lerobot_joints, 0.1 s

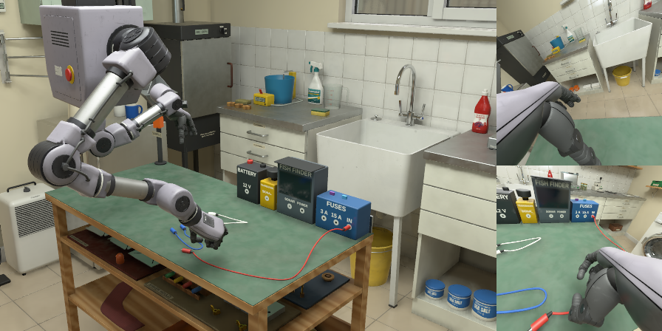R joints -55 6 123 4 -28 42, 181 -264 54, 14 42 -90, 87 -48 -9, 14, tips 16 26 108, 23 67 110, 5 43 74, -11 40 66, -27 38 60. L joints 4 5 110 -9 -78 38, 502 330 189, 11 -13 -98, -83 -56 -2, 96, tips 15 12 123, 26 -105 124, 5 -106 125, -16 -106 122, -40 -102 103. Torso joints 627. Base. Camera -586 -1394 741, 60 74 -32, 78 -63 0
{"right_j1.pos": -54.9, "right_j2.pos": 6.0, "right_j3.pos": 122.5, "right_j4.pos": 4.4, "right_j5.pos": -28.0, "right_j6.pos": 41.8, "right_grip.pos": 14, "right_thumb_x.pos": 15.7, "right_thumb_y.pos": 26.4, "right_thumb_z.pos": 108.4, "right_index_x.pos": 22.7, "right_index_y.pos": 66.7, "right_index_z.pos": 109.6, "right_middle_x.pos": 5.0, "right_middle_y.pos": 43.4, "right_middle_z.pos": 74.4, "right_ring_x.pos": -11.3, "right_ring_y.pos": 40.0, "right_ring_z.pos": 65.8, "right_little_x.pos": -27.1, "right_little_y.pos": 37.8, "right_little_z.pos": 59.6, "left_j1.pos": 4.2, "left_j2.pos": 5.4, "left_j3.pos": 110.4, "left_j4.pos": -9.1, "left_j5.pos": -78.2, "left_j6.pos": 37.9, "left_grip.pos": 100, "left_thumb_x.pos": 15.0, "left_thumb_y.pos": 12.0, "left_thumb_z.pos": 123.1, "left_index_x.pos": 25.9, "left_index_y.pos": -105.4, "left_index_z.pos": 124.4, "left_middle_x.pos": 5.0, "left_middle_y.pos": -106.2, "left_middle_z.pos": 125.3, "left_ring_x.pos": -16.1, "left_ring_y.pos": -106.3, "left_ring_z.pos": 121.7, "left_little_x.pos": -39.7, "left_little_y.pos": -102.0, "left_little_z.pos": 103.2, "t1.pos": 627.5, "forward.pos": 0.0, "left.pos": 0.0, "turn_left.pos": 0.0}

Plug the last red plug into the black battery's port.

{"right_j1.pos": -55.0, "right_j2.pos": 6.3, "right_j3.pos": 122.5, "right_j4.pos": 4.3, "right_j5.pos": -27.8, "right_j6.pos": 42.2, "right_grip.pos": 15, "right_thumb_x.pos": 15.8, "right_thumb_y.pos": 26.4, "right_thumb_z.pos": 108.5, "right_index_x.pos": 22.8, "right_index_y.pos": 67.2, "right_index_z.pos": 109.8, "right_middle_x.pos": 5.0, "right_middle_y.pos": 43.4, "right_middle_z.pos": 74.5, "right_ring_x.pos": -11.5, "right_ring_y.pos": 40.5, "right_ring_z.pos": 65.6, "right_little_x.pos": -27.2, "right_little_y.pos": 37.1, "right_little_z.pos": 58.9, "left_j1.pos": 4.1, "left_j2.pos": 5.1, "left_j3.pos": 110.4, "left_j4.pos": -9.5, "left_j5.pos": -78.1, "left_j6.pos": 37.7, "left_grip.pos": 100, "left_thumb_x.pos": 15.0, "left_thumb_y.pos": 11.9, "left_thumb_z.pos": 123.1, "left_index_x.pos": 25.9, "left_index_y.pos": -105.4, "left_index_z.pos": 124.4, "left_middle_x.pos": 5.0, "left_middle_y.pos": -106.2, "left_middle_z.pos": 125.3, "left_ring_x.pos": -16.1, "left_ring_y.pos": -106.3, "left_ring_z.pos": 121.7, "left_little_x.pos": -39.7, "left_little_y.pos": -102.0, "left_little_z.pos": 103.2, "t1.pos": 627.5, "forward.pos": -31.6, "left.pos": -15.8, "turn_left.pos": 6.8}
